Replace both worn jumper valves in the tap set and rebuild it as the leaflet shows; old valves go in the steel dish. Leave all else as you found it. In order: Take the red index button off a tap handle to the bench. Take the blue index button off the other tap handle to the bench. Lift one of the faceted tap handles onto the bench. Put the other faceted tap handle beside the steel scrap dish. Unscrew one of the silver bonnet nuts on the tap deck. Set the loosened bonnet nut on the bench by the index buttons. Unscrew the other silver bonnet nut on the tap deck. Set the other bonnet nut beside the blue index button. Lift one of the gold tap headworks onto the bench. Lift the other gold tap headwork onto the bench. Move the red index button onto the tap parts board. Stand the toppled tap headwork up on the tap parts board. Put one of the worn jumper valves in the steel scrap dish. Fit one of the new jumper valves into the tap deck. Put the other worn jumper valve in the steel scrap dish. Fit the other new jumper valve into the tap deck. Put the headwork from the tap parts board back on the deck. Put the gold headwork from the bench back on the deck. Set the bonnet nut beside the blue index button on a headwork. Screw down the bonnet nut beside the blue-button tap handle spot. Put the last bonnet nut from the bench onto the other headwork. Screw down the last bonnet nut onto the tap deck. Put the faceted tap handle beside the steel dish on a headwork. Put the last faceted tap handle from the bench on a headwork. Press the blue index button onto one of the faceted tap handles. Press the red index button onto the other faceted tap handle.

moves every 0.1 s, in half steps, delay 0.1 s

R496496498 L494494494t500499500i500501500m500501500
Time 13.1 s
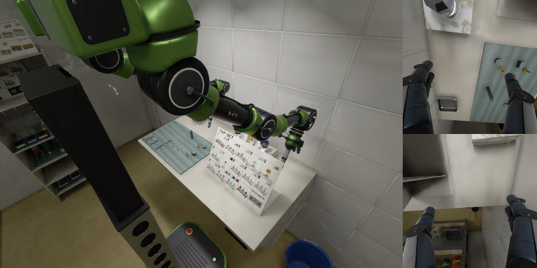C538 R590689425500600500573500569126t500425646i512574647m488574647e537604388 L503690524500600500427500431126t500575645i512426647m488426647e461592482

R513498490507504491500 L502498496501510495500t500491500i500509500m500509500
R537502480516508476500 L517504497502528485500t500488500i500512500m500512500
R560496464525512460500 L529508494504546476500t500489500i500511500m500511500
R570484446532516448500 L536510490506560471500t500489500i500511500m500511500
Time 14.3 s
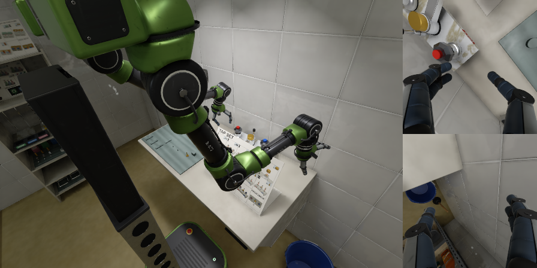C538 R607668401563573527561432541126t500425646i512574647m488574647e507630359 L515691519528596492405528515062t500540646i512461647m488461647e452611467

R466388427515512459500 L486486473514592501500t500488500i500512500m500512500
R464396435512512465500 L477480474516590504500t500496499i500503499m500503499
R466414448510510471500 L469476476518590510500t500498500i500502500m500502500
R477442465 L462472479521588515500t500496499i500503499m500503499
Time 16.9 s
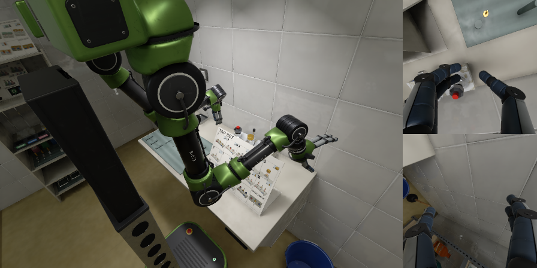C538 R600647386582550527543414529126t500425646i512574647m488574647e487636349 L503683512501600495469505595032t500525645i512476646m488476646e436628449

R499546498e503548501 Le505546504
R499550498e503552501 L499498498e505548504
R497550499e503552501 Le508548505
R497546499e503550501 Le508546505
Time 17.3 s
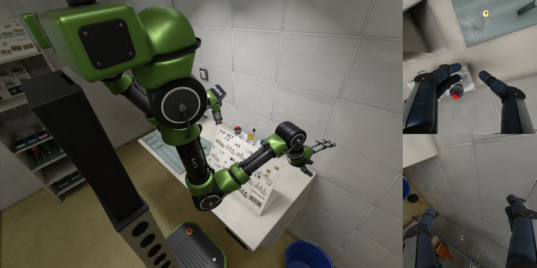C538 R601654386582550527543414529126t500425646i512574647m488574647e487643349 L503683512502600495469505595032t500525645i512476646m488476646e437635449

R497540499e503544501 Le508540505
R497532499e503536501 L497500499e506532506
R497522499e503524501 Le505522504
hold
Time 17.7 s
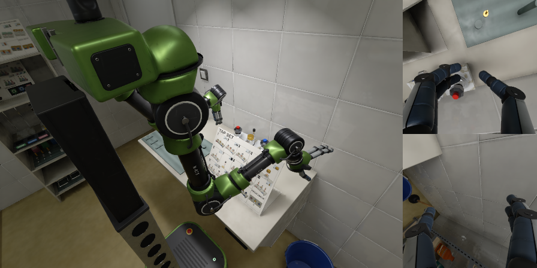C538 R601661386582550527543414529126t500425646i512574647m488574647e487651349 L503682512502600495469505595032t500525645i512476646m488476646e437642450

hold
hold
hold
B501499500
B508492500
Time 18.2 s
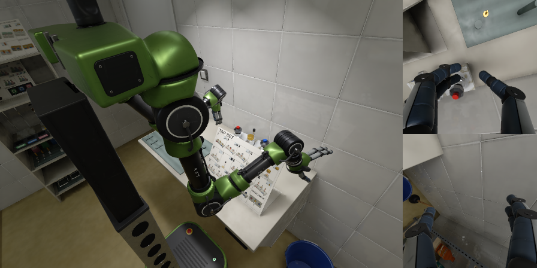C538 R600662386582550527543414529126t500425646i512574647m488574647e487652349 L503683512501600495469505595032t500525645i512476646m488476646e438643450

B520482500
B531472500
B538466500
B541463500
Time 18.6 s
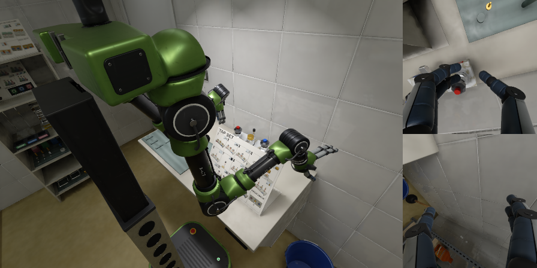C538 R608661387583549527542414529126t500425646i512574647m488574647e497652349 L511682512502600495469505595032t500525645i512476646m488476646e448643450

B539464500
B532470501
B521481501
B509492500
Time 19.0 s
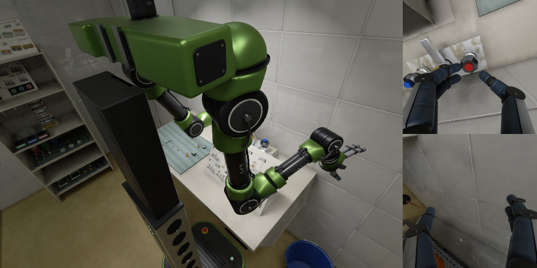C538 R634664387582551527543415529126t500425646i512574647m488574647e519652350 L536683513501600495468505595032t500525645i512476646m488476646e469643450

hold
hold
hold
L509502499500502500500
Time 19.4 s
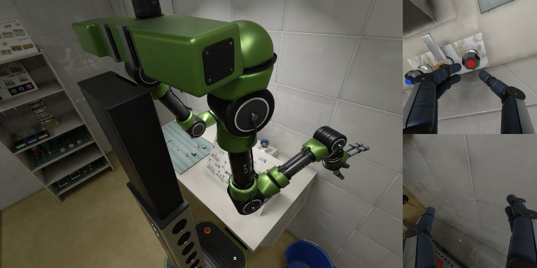C538 R634662387582550527543414529126t500425646i512574647m488574647e521652349 L536682513502600495468505595032t500525645i512476646m488476646e471644450

hold
hold
hold
L492496498
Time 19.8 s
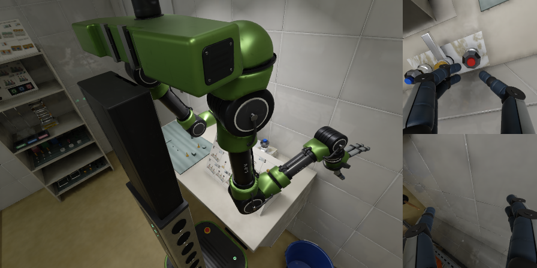C538 R636663387582550527543414529126t500425646i512574647m488574647e522652350 L538683513501600495469505595032t500525645i512476646m488476646e472643450

hold
hold
hold
hold
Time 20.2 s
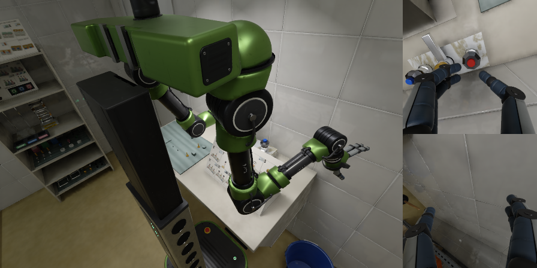C538 R635662387582550527543414529126t500425646i512574647m488574647e521652350 L537682512502600495469505595032t500525645i512476646m488476646e472644450

hold
L496524500
L492544502500498500500
L492546502
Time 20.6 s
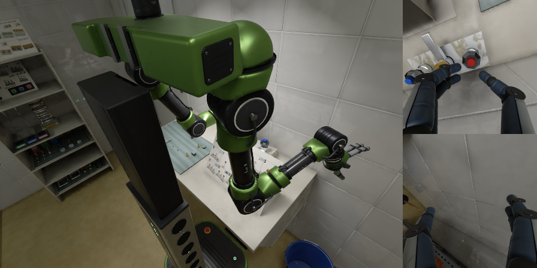C538 R635663387582550527543414529126t500425646i512574647m488574647e522652350 L538683513502600495469505595032t500525645i512476646m488476646e472644450

L495530503
hold
hold
hold
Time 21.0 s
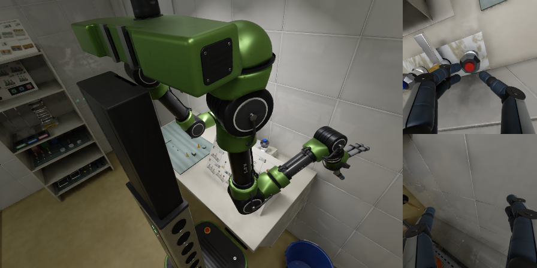C538 R635663387582550527543414529126t500425646i512574647m488574647e522652350 L537689513501600495468505595032t500525645i512476646m488476646e471644450

hold
L499516498
L500534500
L501546497
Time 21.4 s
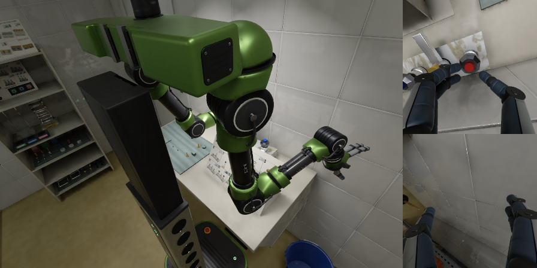C538 R635663387582550527543414529126t500425646i512574647m488574647e522652350 L537690513502600495468505595032t500525645i512476646m488476646e471644450

L499544498
L499530498
hold
hold
